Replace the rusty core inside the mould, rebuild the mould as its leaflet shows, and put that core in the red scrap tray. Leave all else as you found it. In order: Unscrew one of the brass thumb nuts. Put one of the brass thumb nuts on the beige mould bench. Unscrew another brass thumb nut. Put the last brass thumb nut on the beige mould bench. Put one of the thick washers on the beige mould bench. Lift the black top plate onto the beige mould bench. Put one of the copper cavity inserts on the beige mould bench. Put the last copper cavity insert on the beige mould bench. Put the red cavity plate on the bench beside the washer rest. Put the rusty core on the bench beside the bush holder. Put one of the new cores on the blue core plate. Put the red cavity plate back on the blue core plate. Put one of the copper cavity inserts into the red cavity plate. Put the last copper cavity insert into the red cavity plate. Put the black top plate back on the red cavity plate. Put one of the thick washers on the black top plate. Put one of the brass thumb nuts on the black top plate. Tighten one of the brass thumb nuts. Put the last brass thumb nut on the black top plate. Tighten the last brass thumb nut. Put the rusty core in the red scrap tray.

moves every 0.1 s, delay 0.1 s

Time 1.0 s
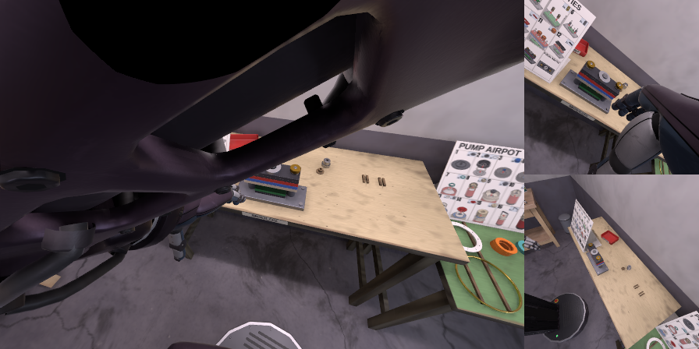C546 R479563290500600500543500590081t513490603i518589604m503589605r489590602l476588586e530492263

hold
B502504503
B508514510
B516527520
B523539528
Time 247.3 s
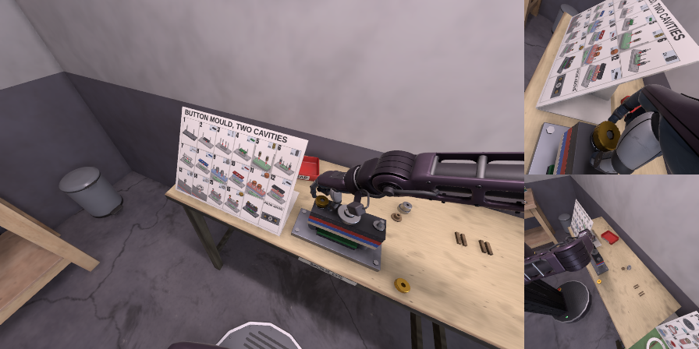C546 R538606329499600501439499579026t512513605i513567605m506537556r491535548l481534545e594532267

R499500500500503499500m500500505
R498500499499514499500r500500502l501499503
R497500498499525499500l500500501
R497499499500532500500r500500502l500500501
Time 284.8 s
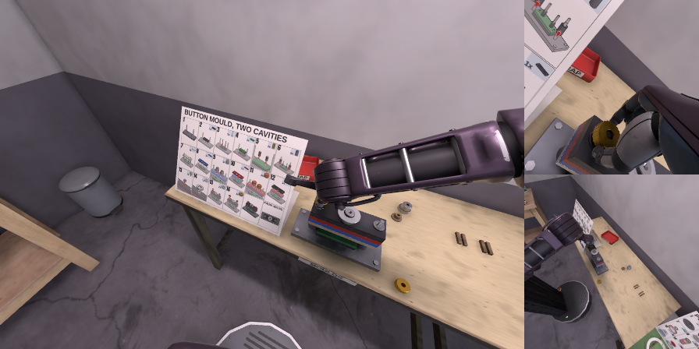C546 R539605328500600500546500589016t513520604i512559605m506538552r492535547l482535543e576524278

R498498499500472500500
R498498499500472500500
R498498499500473500500
R498498499500473501500e517505487
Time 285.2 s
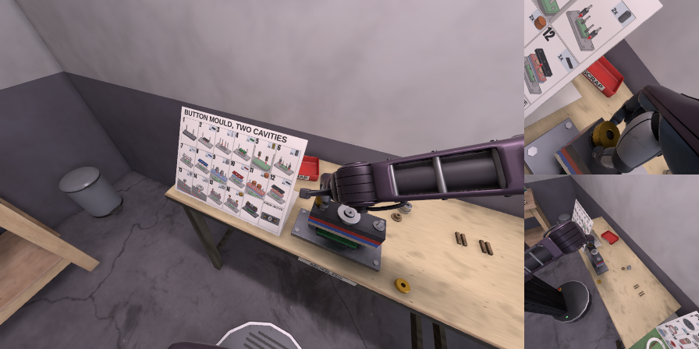C546 R539605329500600500511500599016t513520604i512559605m506538552r492535547l482535543e583524273

R498498499500473501500e517506488
R498498498500473501500e516508489
R498498498500473500500e513508491
R498498498500472500500e511509492
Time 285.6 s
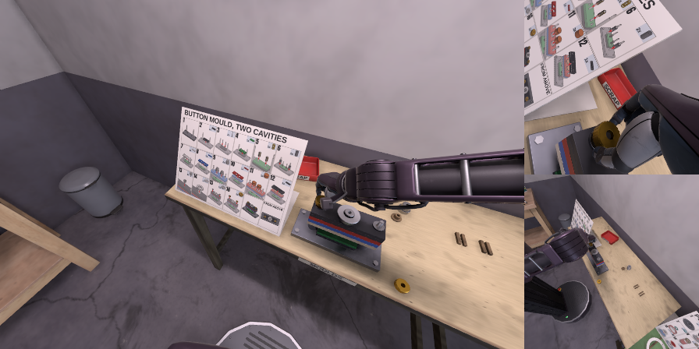C546 R539606329500600500476500597016t513520604i512559605m506538552r492535547l482535543e589527269

R498498498500472500500e509509494
R498498499500475501500
R498498499500485501500
hold
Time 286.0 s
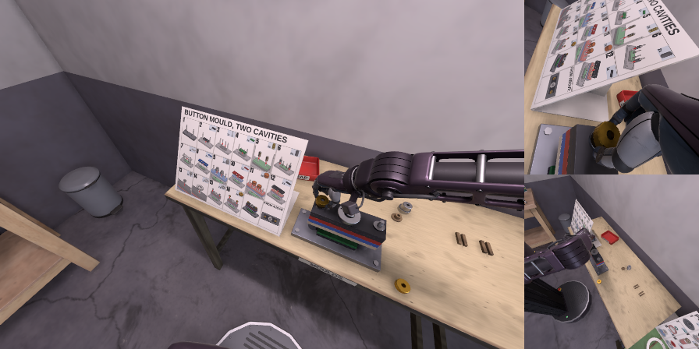C546 R538605329500600500443500582016t512520604i512559605m506538552r492535547l482535543e593530266

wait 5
Rt500509498i502489497r500501500
Rt500502500i501497500r500501500
Rt500498500i500502500r500499500
Rt500497500i500503500r500499500
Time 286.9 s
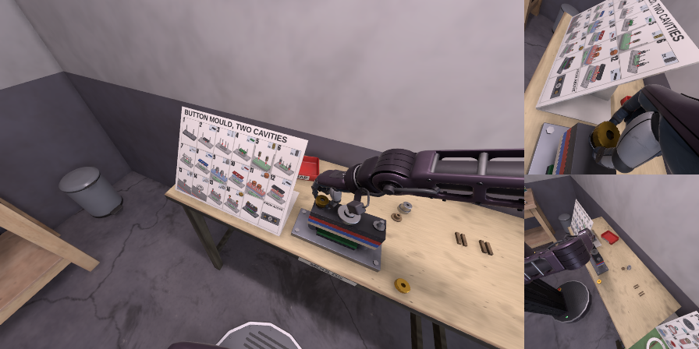C546 R538605329499600500439499579017t512520604i512559606m506538552r492536547l482535543e593530267

Rt500494500i500507500m500500501r500499501l500500501
Rt500494500i500507500m500499504r500499503l500499503
Ri500504500m500498506
Rm500499506r500499506l500498504
